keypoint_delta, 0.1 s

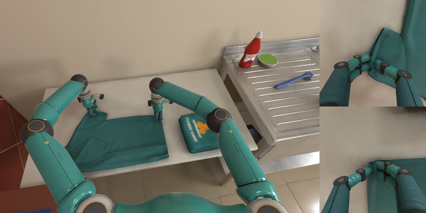R -11 827 562, -1 100 0, 16 0 -99, 6, tips 0 -10 141, 12 13 143, -12 12 144. L -359 827 583, 0 100 1, 17 1 -99, 8, tips 0 11 142, 12 -14 145, -12 -13 145. Base. Camera 842, 0 80 60, 100 0 0

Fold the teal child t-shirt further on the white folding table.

R499503501500499505502499495t500498502i500502502m500502502 L499504500502500493499500506t500504502i500498501m500499500 B500500500
